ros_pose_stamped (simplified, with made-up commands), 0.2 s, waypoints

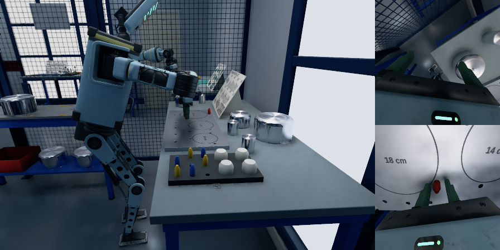R 400 -99 41, 1 -1 -100, 9 -100 1, 35. L 411 465 188, 14 10 -99, 57 -82 0, 110. Base. Camera 153 -1239 406, 20 92 -34, 97 -22 -1
right_pose: {position: {x: 0.4004, y: -0.0988, z: 0.0405}, orientation: {x: 0.999, y: 0.044, z: 0.004, w: 0.004}}
right_gripper: {position: 0.0354}
left_pose: {position: {x: 0.4105, y: 0.4645, z: 0.1879}, orientation: {x: -0.952, y: -0.295, z: -0.081, w: 0.027}}
left_gripper: {position: 0.1100}
base: {forward: 0.0000, left: 0.0000, turn_left: 0.000}

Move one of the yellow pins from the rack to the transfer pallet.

right_pose: {position: {x: 0.3866, y: -0.1496, z: 0.0918}, orientation: {x: 0.999, y: 0.044, z: 0.007, w: 0.001}}
left_pose: {position: {x: 0.4107, y: 0.4643, z: 0.1873}, orientation: {x: -0.952, y: -0.294, z: -0.082, w: 0.031}}
base: {forward: 0.0001, left: 0.0001, turn_left: 0.000}
